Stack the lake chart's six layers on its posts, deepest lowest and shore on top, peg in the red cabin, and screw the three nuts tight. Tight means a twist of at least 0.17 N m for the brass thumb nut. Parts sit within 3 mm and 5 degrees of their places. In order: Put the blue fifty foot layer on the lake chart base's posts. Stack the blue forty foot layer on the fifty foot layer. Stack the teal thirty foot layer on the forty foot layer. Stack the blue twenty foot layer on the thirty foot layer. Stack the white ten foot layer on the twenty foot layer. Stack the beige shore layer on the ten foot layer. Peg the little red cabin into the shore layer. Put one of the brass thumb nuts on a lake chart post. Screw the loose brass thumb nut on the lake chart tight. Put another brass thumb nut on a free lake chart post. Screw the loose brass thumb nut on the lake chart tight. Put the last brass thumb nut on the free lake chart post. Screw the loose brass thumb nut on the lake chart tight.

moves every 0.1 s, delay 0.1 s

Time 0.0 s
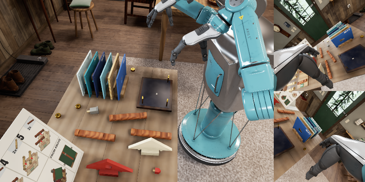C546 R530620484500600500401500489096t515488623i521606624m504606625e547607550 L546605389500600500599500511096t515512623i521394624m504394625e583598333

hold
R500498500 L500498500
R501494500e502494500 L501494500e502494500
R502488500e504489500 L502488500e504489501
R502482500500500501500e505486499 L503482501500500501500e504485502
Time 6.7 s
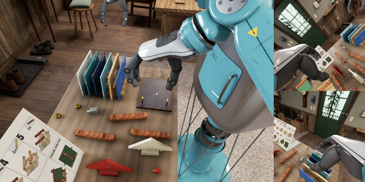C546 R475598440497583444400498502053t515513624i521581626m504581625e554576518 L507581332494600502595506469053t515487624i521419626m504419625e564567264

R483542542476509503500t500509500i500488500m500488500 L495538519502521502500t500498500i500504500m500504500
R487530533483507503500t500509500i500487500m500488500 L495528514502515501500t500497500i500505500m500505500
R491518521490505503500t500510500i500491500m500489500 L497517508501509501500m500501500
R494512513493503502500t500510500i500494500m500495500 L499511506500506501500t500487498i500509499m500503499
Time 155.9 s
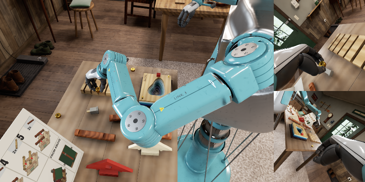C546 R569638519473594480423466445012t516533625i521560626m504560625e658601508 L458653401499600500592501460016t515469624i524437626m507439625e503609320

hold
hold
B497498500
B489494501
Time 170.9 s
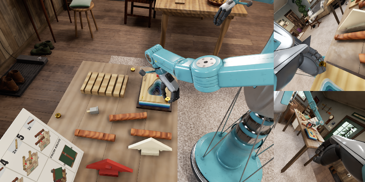C546 R624638525473594480424466445012t516533625i521560626m504560625e713601514 L537671401501600500425500566015t515469624i524438625m506440625e555601365

L499501498500495501500t500499500i500501500m500501500
L498501498500483501500t500501500i500499500m501499500
L498501498500463501500t501501500i500498500m500498500
L499501499501448501500t501501500i500497500m500498500
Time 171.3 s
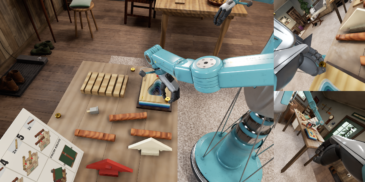C546 R624638525473594480424466445012t516533625i521560626m504560625e713601514 L536671401499600499414500551019t513471625i525437625m507438626e554602362

L499501499501442501500t501502500i500497500m500498500e497507457
L499501500501441500500t501507499i500492500m500492499
L500500501502440500500t501508500m500490499
L500499501502440500500i499494500e509506439
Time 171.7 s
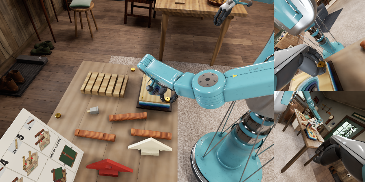C546 R624638525473594480424466445012t516533625i521560626m504560625e713601514 L536671401499600499404498471028t515475624i525431625m507432625e554606342

L500498500502440500500t500503500m500497500
L500498500502443500500m500501500
L500498501503448500500
L500498501503451500500e513493463
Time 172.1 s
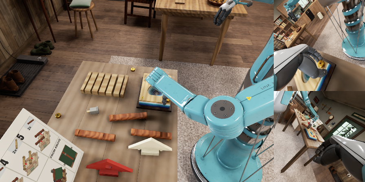C546 R624638525473594480424466445012t516533625i521560626m504560625e713601514 L536671400499600498466498406037t515479624i524427625m507427625e560606320

L501498501502454500500e513499472
L502498502502456500500e519515480
L502498502503456500500e527532488
L501498502502452501500e534545499
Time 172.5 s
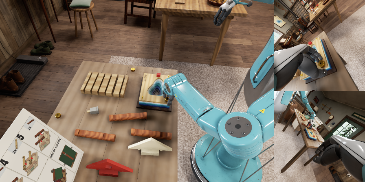C546 R624638525473594480424466445012t516533625i521560626m504560625e713601514 L537671401500600499532499405037t515479624i524427625m507427625e568612311

L500499500501448501500e532546511
L499499500501445501500
L499499500501443501500
L499499501500442501500
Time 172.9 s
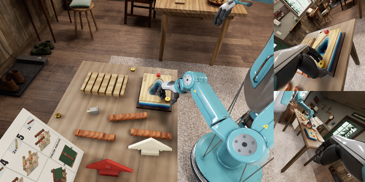C546 R624638525473594480424466445012t516533625i521560626m504560625e713601514 L536671401500600500585500448037t515479624i524427625m507427625e579630320

L500499501500446501500
L501499501500466501500
L501500500499487501500
hold
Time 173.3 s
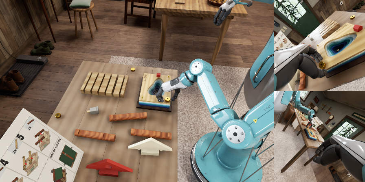C546 R624638525473594480424466445012t516533625i521560626m504560625e713601514 L536671401499600500600501508037t515479624i524427625m507427625e584637334

hold
L502499502500503499500t500497500i500503500m500502500
L502499502500504499500t500492500i500508500m500508500
L501499501500505499500t500488500i500512500m500512500
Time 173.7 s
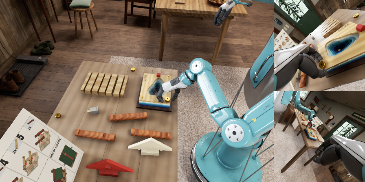C546 R624638525473594480424466445012t516533625i521560626m504560625e713601514 L537671401500600500600500506035t515478624i524429625m507428625e583637334

L500500501500509499500t500489500i500511500m500511500
L500500500500527500500t501491498i500505499m500504499e492487473
L501501500500546500500t502481493i498509497m499507496
L501501500500555499500t504468485i497514494m499513492
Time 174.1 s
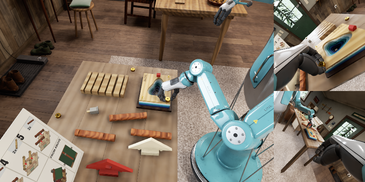C546 R624638525473594480424466445012t516533625i521560626m504560625e713601514 L537671401500600499597500477018t516469624i524437626m506436626e580632323

L500500500500557499500t503470486m499514493
L500500500501556499500t503469485i498516493m500515493
L500500501502554499500t503469485e472458485
L500500501501550499500e466454497
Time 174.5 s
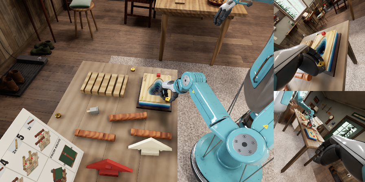C546 R624638525473594480424466445012t516533625i521560626m504560625e713601514 L537671401500600499548499412014t516467623i524439625m505437624e571616312

L499500500500545499500t503470486i498513495e471464508
L499500501500545500500t503471487m500514494
L499500501500548500500
L500500501500551499500t502473488i497512495m499513494
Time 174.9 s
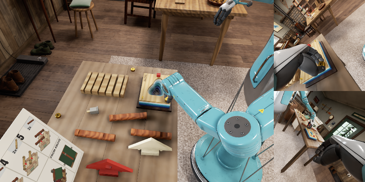C546 R624638525473594480424466445012t516533625i521560626m504560625e713601514 L537671401499600499481499402014t516467623i525439624m506437624e561607319

L500500502500555499500
L501500502500557500500t502474489i497512496
L501500502499558500500
L501500502499559500500e489487561
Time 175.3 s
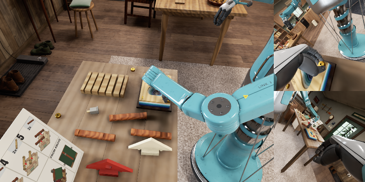C546 R624638525473594480424466445012t516533625i521560626m504560625e713601514 L536671401499600501416500446014t516467623i524438624m505437624e555607340

L502500502499559500500
L502500502499558500500
L502500502498558500500
L502500501498554500500e502492530
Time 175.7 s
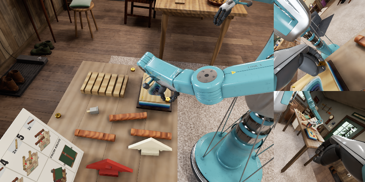C546 R624638525473594480424466445012t516533625i521560626m504560625e713601514 L536671401500600501404500529014t516467623i524438625m505437624e555603361

L502500501499534500500
L502500500499513500500
hold
Lt500474489i497513495m501512495
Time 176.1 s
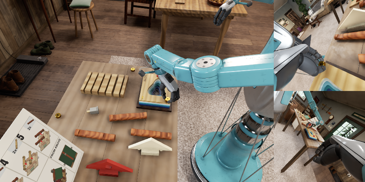C546 R624638525473594480424466445012t516533625i521560626m504560625e713601514 L536671401500600501424500565014t517467623i524438625m505437624e555601365

Lt500480492i498510496m500509496
L503500500499497500500t500493498i499503499m500503499
L504499500498491501500t500501500i501500500m499500500
L504500500499473501500t500501500i500499500m500498500
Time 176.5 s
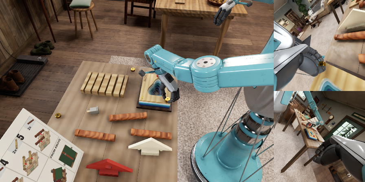C546 R624638525473594480424466445012t516533625i521560626m504560625e713601514 L536671401500600500422500562016t516468623i524438625m505437624e555601364

L503500500500453500500t500501500i500498500m500497500
L502500499500444500500t500500499i500497500m500496500e498507464
L501501498499442500500t501504499i500494500m500494500
L501500498500442500500t501508500i500492501m501493501
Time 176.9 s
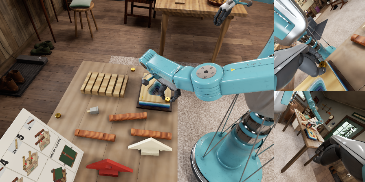C546 R624638525473594479424466445012t516533625i521560626m504560625e713601514 L537671402499600499400499500023t515473624i524435625m505434624e554604350

L501500499501442500500t501509501m501495501e507508441
L500500499501442500500t499505501m501497501
L500500499500442500500
L501500499501446500500t499499500i500499500
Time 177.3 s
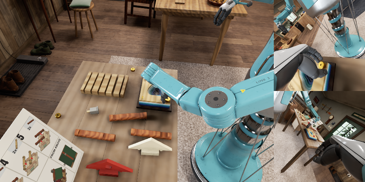C546 R624638525473594480424466445012t516533625i521560626m504560625e713601514 L537671401499600498435498424037t516480624i524428626m506428625e558607326

L501499500501450500500
L502500500501452500500
L503500501501453500500e520515477
L502500502501454501500e529535487
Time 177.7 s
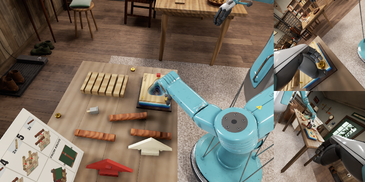C546 R624638525473594480424466445012t516533625i521560626m504560625e713601514 L538671401500600498513498401037t515479624i524427626m506428625e565608313

L500500500500450501500e535546499
L499500500500446501500
L499500499500443502500
L499500500500442502500
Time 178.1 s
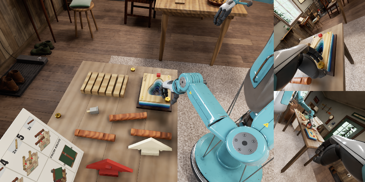C546 R624638525473594480424466445012t516533625i521560626m504560625e713601514 L538671401501600499578499438037t515479624i524427626m506428625e577626316

L499500500500441502500
L500500500499445501500
L501499500499465501500
hold
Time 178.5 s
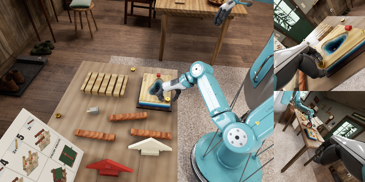C546 R624638525473594480424466445012t516533625i521560626m504560625e713601514 L537671402500600501600500502037t515479624i524427626m506428625e583637333

hold
hold
L499501500499502500500t500497500i500504500m500503500
L498501500499504499500t500492500i500510500m500508500
